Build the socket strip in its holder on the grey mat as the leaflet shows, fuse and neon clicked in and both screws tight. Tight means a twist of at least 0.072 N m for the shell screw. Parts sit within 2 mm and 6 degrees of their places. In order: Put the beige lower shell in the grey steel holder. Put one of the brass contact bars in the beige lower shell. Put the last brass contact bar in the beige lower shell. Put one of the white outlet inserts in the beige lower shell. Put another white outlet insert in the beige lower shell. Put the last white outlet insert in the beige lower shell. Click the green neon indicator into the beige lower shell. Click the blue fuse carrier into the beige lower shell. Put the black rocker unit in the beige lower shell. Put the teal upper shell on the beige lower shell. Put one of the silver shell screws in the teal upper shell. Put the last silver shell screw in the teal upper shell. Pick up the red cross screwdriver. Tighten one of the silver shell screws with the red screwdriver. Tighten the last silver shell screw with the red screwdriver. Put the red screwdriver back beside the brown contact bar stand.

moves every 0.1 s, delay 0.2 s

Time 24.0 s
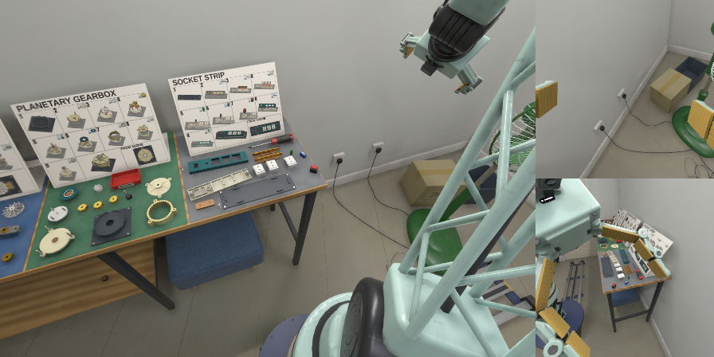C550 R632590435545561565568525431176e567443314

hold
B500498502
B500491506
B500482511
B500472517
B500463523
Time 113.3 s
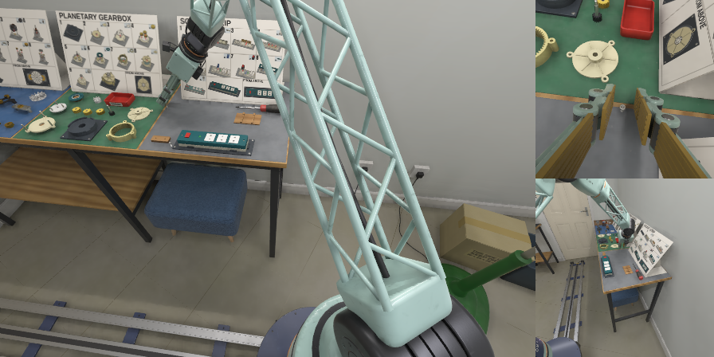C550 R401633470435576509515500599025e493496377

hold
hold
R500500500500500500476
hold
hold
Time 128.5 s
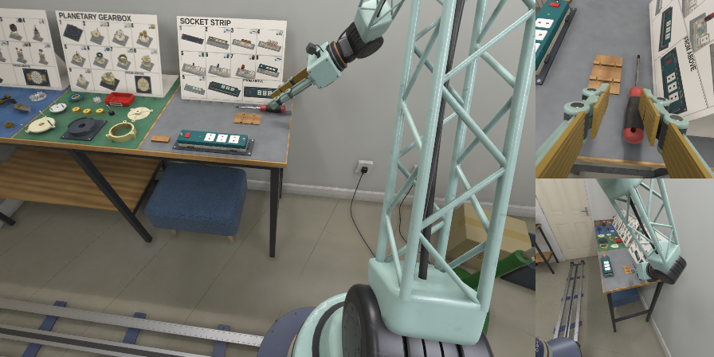C550 R512625456425566512517502599046e562478370

hold
hold
hold
hold
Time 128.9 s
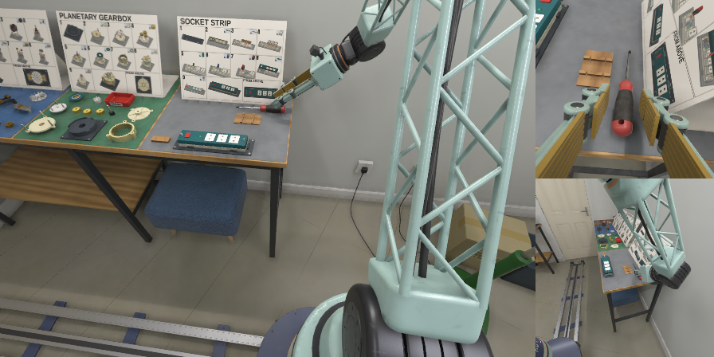C550 R514627459425564514518500598046e565481373

R499499500
hold
hold
hold
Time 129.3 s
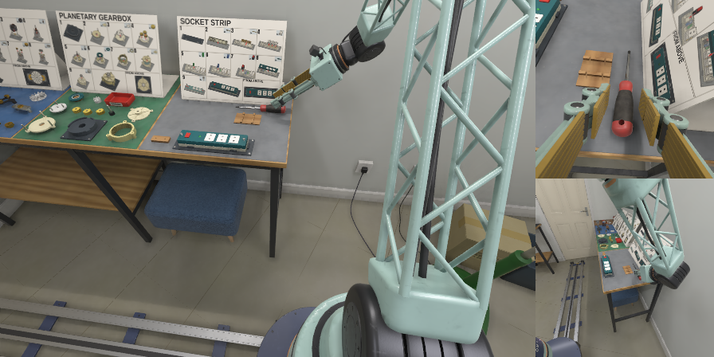C550 R514627459425564515519500598046e565481373

R501506501
R502513502500499500500
R501516502
R500514500
R500513499
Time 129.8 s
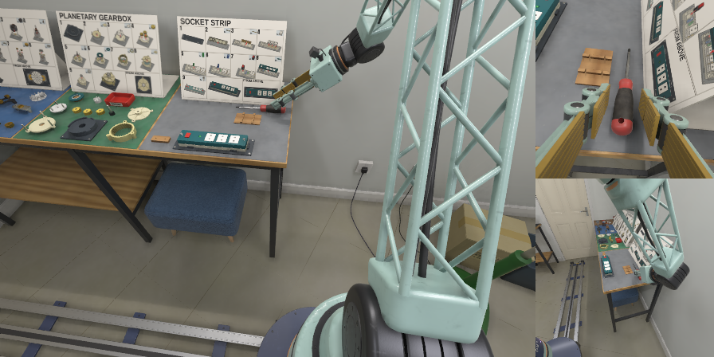C550 R514629459425565514518499598046e565482374

R501513500
R500508500
R500503500
hold
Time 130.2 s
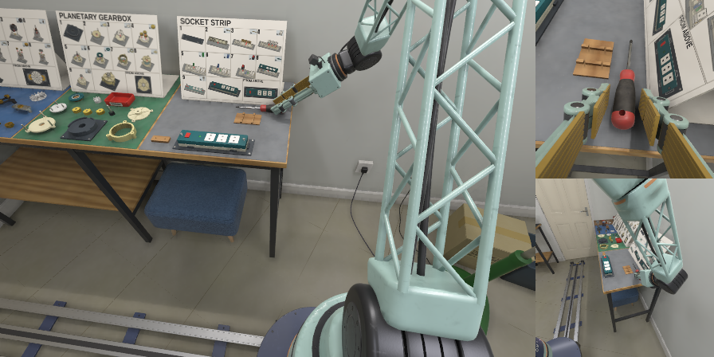C550 R514635459425564514518500598046e566486378

hold
hold
hold
R500501501
hold
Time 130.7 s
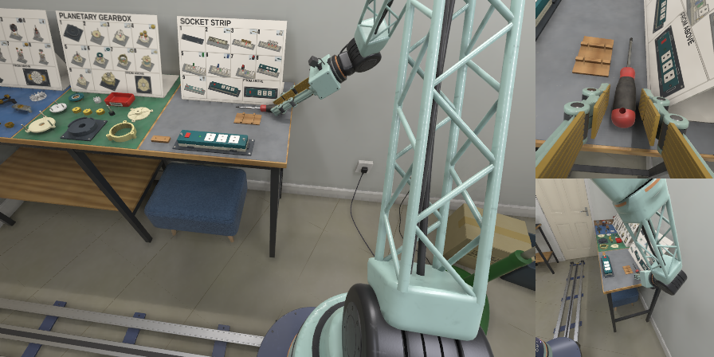C550 R514636459425564514518500598046e566486378

hold
hold
R500500500500500500460
R500500500500500500460
R500500500500500500460
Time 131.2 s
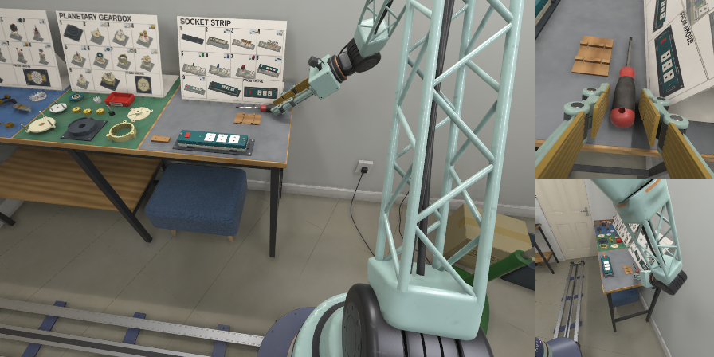C550 R514636459425564514518500598046e566486378

R500500500500500500462
hold
hold
R500499498499501500500
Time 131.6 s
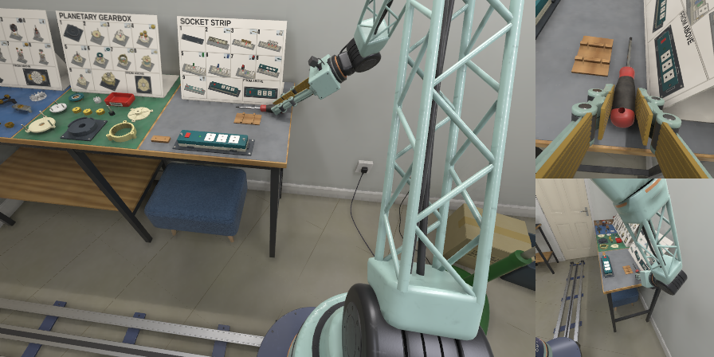C550 R514636459425564514518500598033e566486378

R498492490498506499500
R495485481498512498500
R491481473498517497500
R489483470496518496500
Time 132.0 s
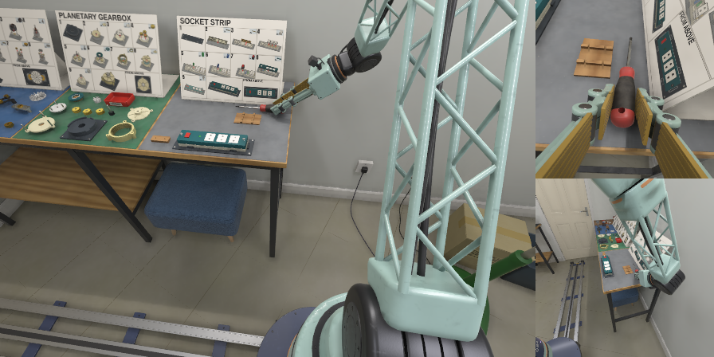C550 R514634457426565517523501597032e565485376

R487485469495518495500
R485484470495517494500
R482484470495517494500
R481484470495517493500
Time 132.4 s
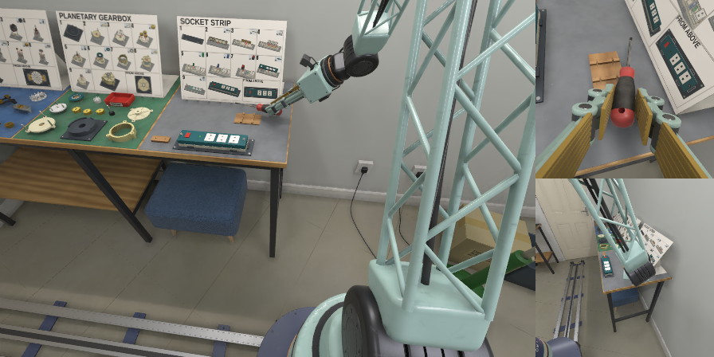C550 R509627445436569534549503587032e558468360

R480484471496517492500
R479484471496517492500
R478485472495518493500
R477486473495517494500
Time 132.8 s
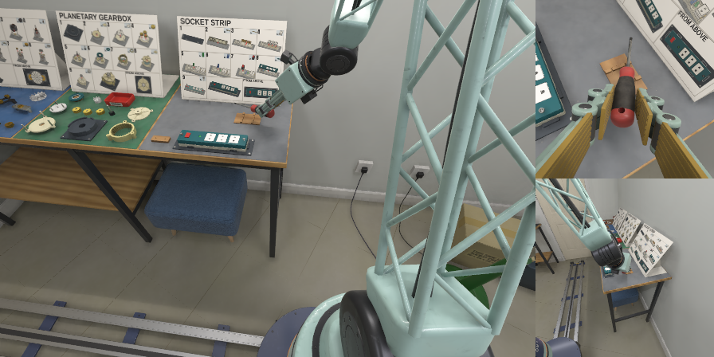C550 R501621433454577544571502571032e544454340

R477487473495517494500
R477487474495517495500
R477487475494518496500
R477488477493518498500
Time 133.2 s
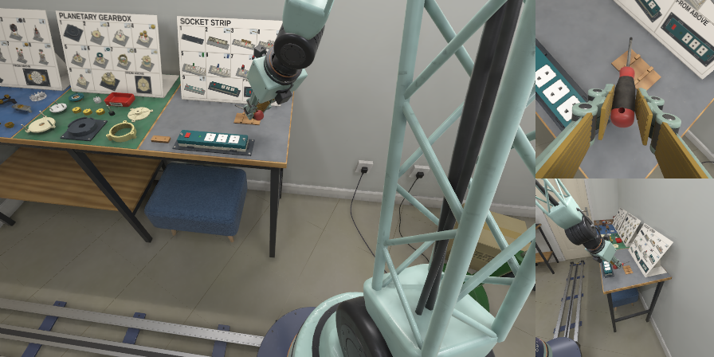C550 R492615421473583548587499550032e531445321

R478491479492517499500
R480492482492516500500
R481492483491516502500
R482490486491516503500
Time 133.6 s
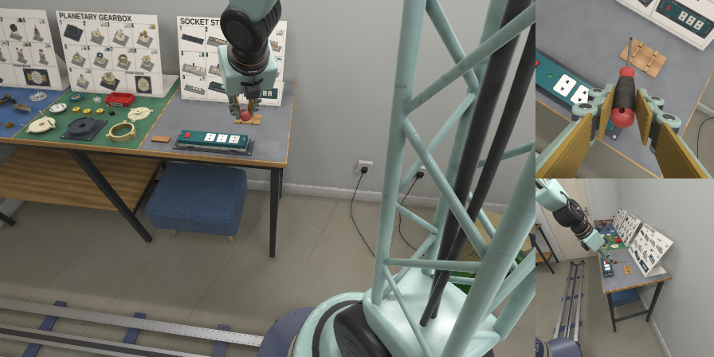C550 R483609412489589544597499525032e523442308

R484489489490517504500
R485488492490517504500
R487488494490516505500
R489487496490515506500
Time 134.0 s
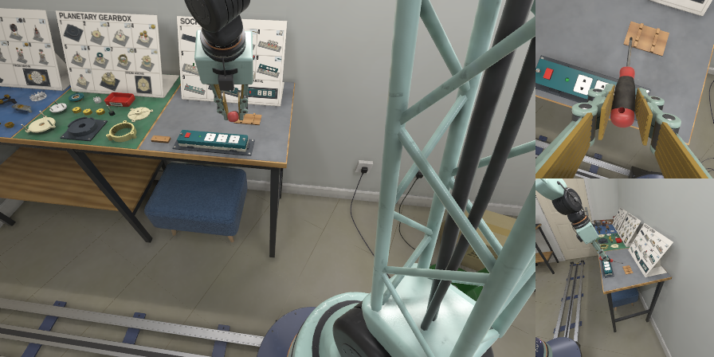C550 R476604406496594534600504500032e520441305

R492488499490515506500
R494487500489516506500
R496488502489516507500
R498488503489515507500
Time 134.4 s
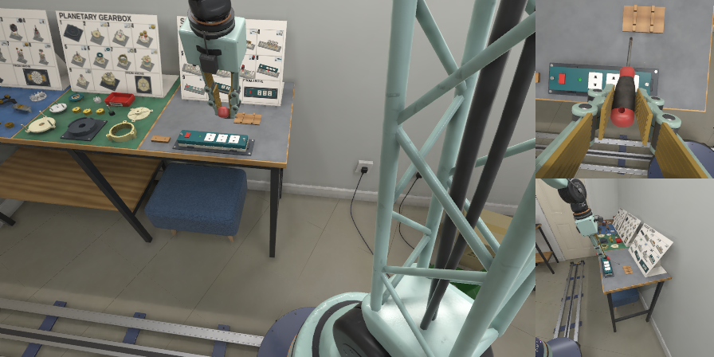C550 R471599403495598521597510476032e519441305

R500489505489515508500
R502489506489515508500
R505490507489514508500
R506490507489514508500
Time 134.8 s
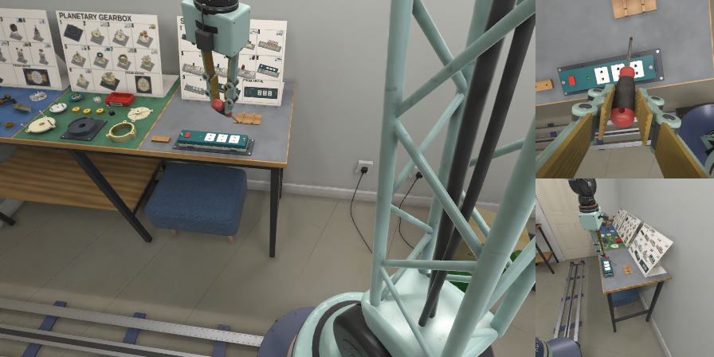C550 R470594403488599507587514453032e521442309

R508492507488514508500
R510493507488514508500
R511493508488514508500
R512493507488513509500
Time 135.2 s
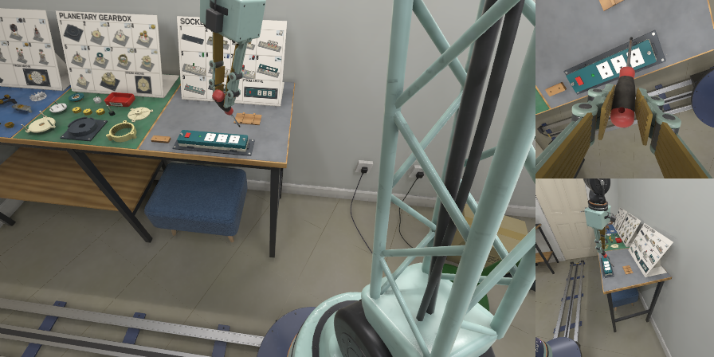C550 R472590405477597494574514434032e524444315

R514496507488513509500
R515498506487513509500
R517498506487513509500
R517499506488512509500
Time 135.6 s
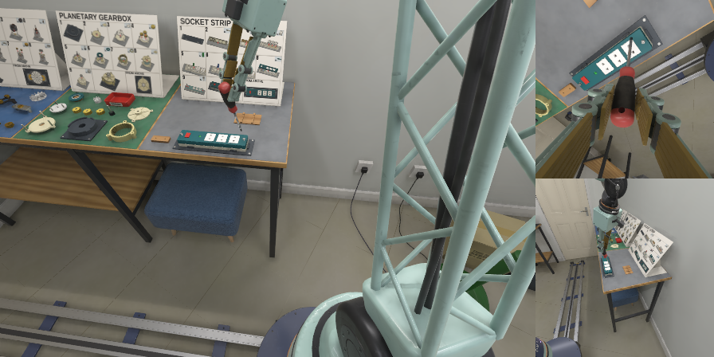C550 R477587408463591484558509419032e530446323

R515501505490510508500
R511502503492507506500
R507502502495504502500
R503501501498501500500
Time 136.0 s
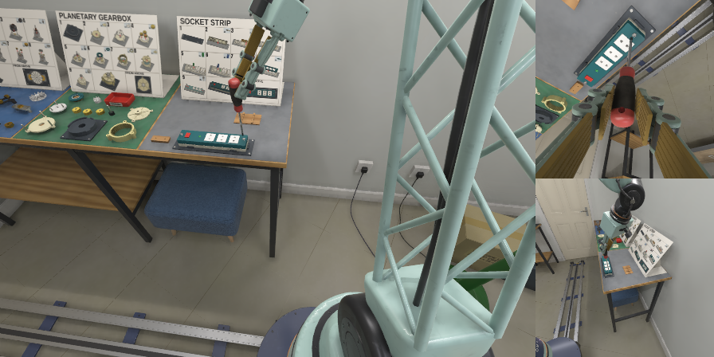C550 R484587410448583478543502410032e537449331

hold
hold
R499503500
R499505501
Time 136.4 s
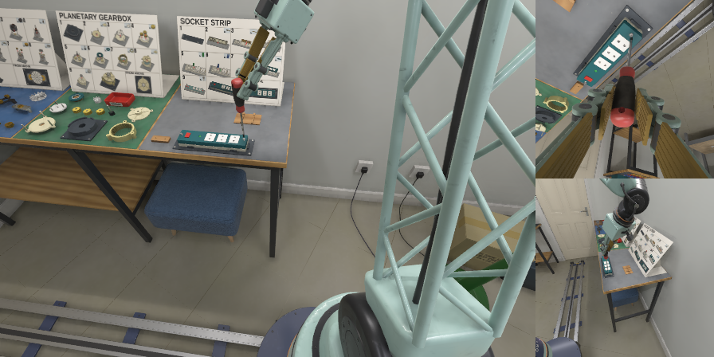C550 R485587410447581476541500409032e538451334

R500507501
R501505500
R500503500
hold
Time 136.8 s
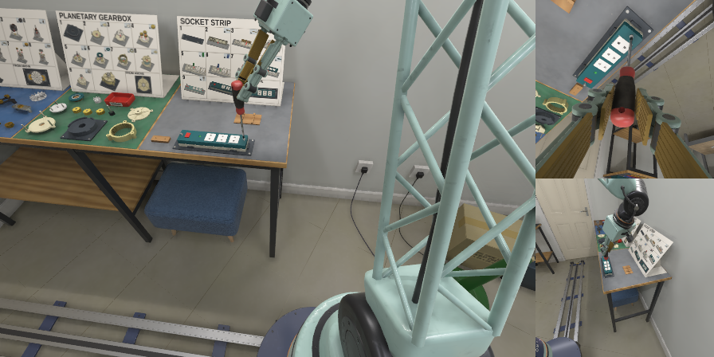C550 R485589410447581476541500409032e538451335

hold
R500502500500500500508
hold
R500502499502500496500
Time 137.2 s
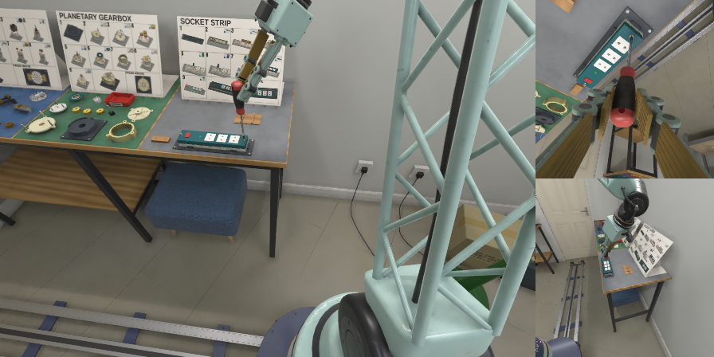C550 R485589410447581476541500409032e538451335

R498502499504500490500
R497502498507500485500
R497502499508500483500
R497502498509500483500
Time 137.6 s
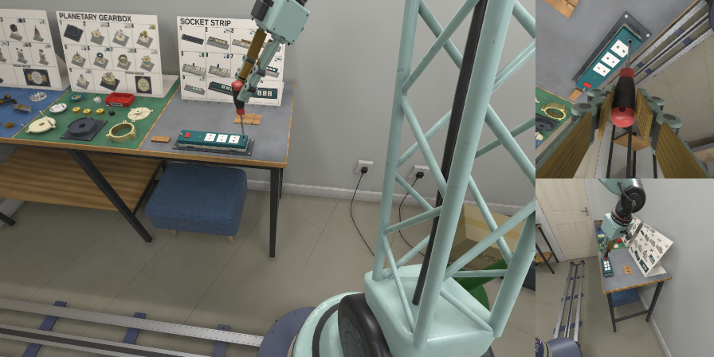C550 R484589410453586479541499409033e537450333

R497502498509500484500
R497502498509500484500
R498501499508500484500
R497501498508500483500
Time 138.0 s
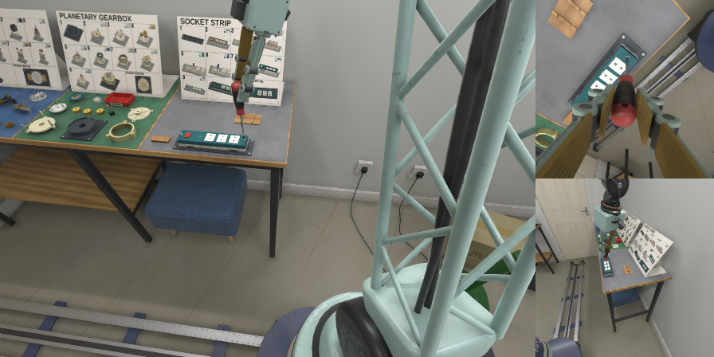C550 R484589409474596488541500409032e530446323

R497502498508500483500
R497502499507500487500
hold
R500502500501500498500
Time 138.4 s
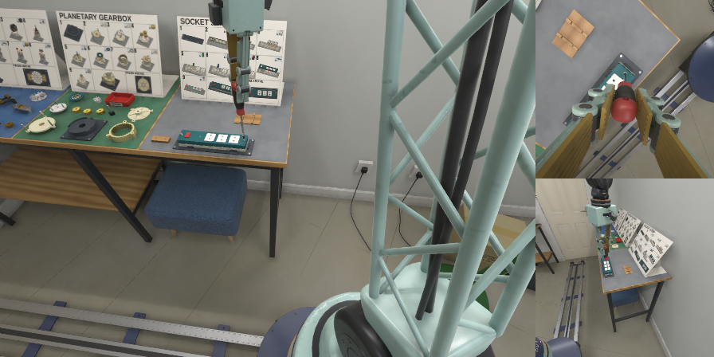C550 R482589409497600498541500409032e523444317

hold
hold
R500502500500508500490
R501503501500515500500
R501503501500519500500
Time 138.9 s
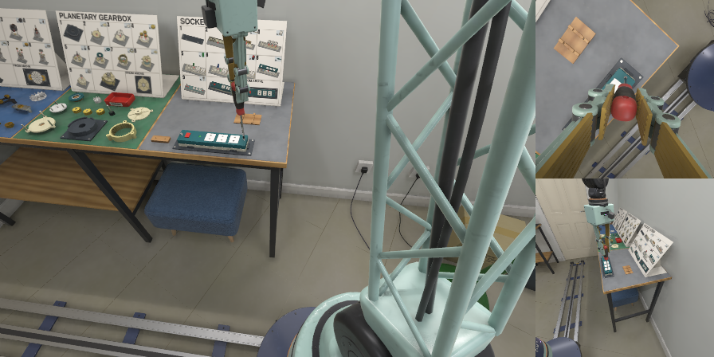C550 R482589409500600500541500409032e521444315

R501503500500518500500
R500503499500512500500
hold
hold
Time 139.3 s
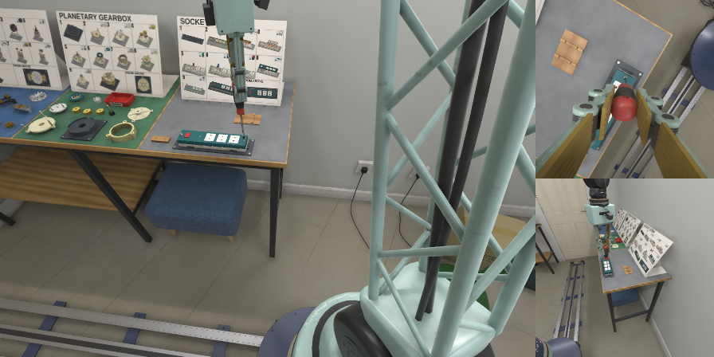C550 R482589409500600500518500402031e521444316

R500502500500508500500
R500502500500517500500
R500502499500529500500
R500502499500538500500
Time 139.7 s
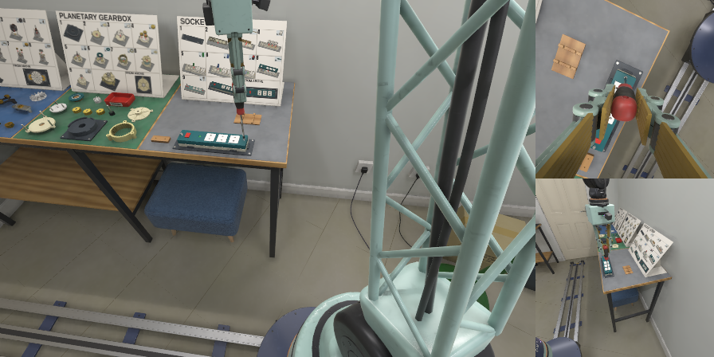C550 R482589409500600500510500401031e521444316

R500502499500542500500
R501502499500543500500
R501502499500543500500
R500502499500543500500
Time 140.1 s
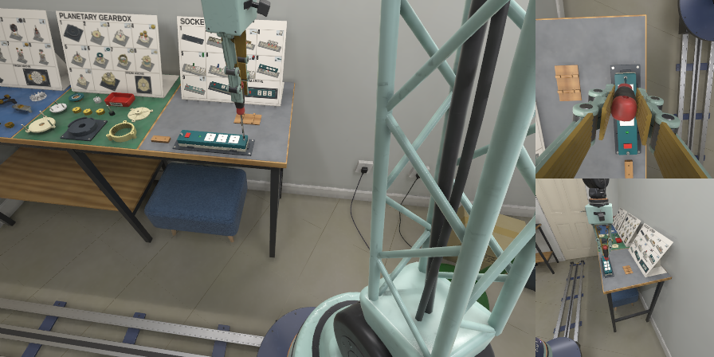C550 R482589409500600500462500408031e521444316

R500502499500544500500
R500502499500544500500
R500502499501543500500
R500502499500543500500
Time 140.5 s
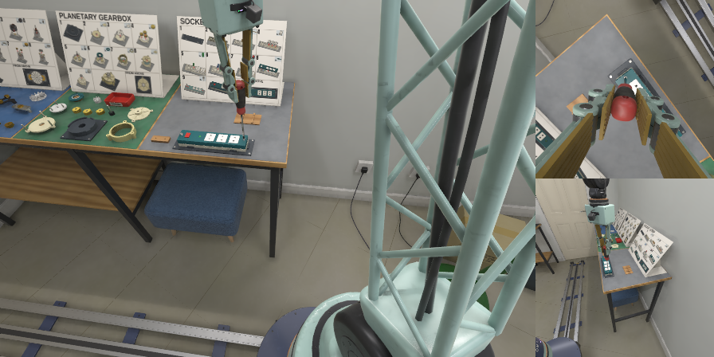C550 R483589409500600500415500448031e522444315

R499502499500543500500
R500502499500543500500
R500502499500543500500
R500502499500544500500
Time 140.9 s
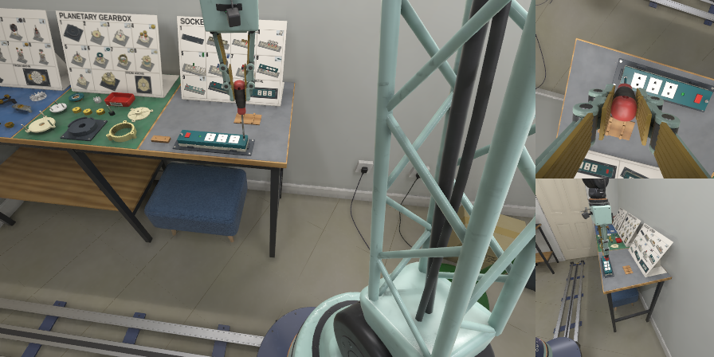C550 R483589409501600500400501508031e521444315

R500502499501544500500
R499502500500543500500
R499502500500543500500
R499502500500543500500
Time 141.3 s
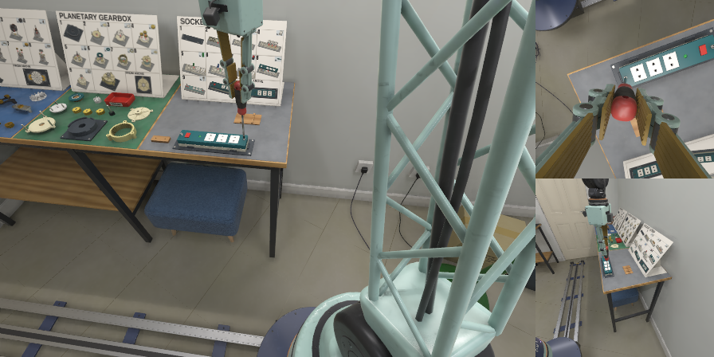C550 R482589408500600500424500565031e521444315

R500502499501543500500
R500502500501543500500
R500502500501544500500
R499502500501543500500
